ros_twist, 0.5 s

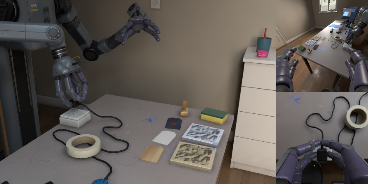R 528 -289 837, 34 0 -94, 1 -100 0, 0, tips 22 -11 171, 22 4 168, -22 23 175, -22 -24 175. L 608 156 1029, 45 -80 -39, -88 -46 -8, 151, tips 22 88 176, 22 -88 176, -22 -88 176, -22 88 176. Camera 1164 -1153 1252, -37 86 -34, 92 40 1

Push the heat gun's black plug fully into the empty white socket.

right_twist: {linear: {x: 0.004, y: -0.001, z: -0.033}, angular: {x: 0.01, y: 0.00, z: 0.00}}
right_gripper: {position: 0.000}
right_thumb: {thumb_x: 0.000, thumb_y: 0.000, thumb_z: 0.000}
right_index: {index_x: 0.000, index_y: 0.000, index_z: 0.000}
right_middle: {middle_x: 0.000, middle_y: 0.000, middle_z: 0.000}
right_ring: {ring_x: 0.000, ring_y: 0.000, ring_z: 0.000}
left_twist: {linear: {x: 0.000, y: 0.000, z: 0.000}, angular: {x: 0.00, y: 0.00, z: 0.00}}
left_gripper: {position: 0.151}
left_thumb: {thumb_x: 0.000, thumb_y: 0.000, thumb_z: 0.000}
left_index: {index_x: 0.000, index_y: 0.000, index_z: 0.000}
left_middle: {middle_x: 0.000, middle_y: 0.000, middle_z: 0.000}
left_ring: {ring_x: 0.000, ring_y: 0.000, ring_z: 0.000}
